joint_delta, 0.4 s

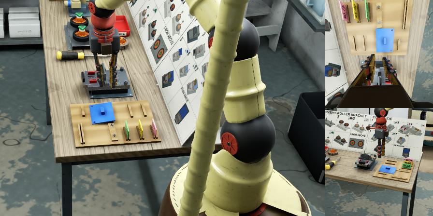R joints -5 28 24 82 -7 49 -151, 647 15 106, -2 -8 -100, 32 94 -8, 24. Torso joints 254. Base. Camera -655 734 1113, 65 -48 -60, -53 -84 10

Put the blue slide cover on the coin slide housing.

R449486521531473489590500
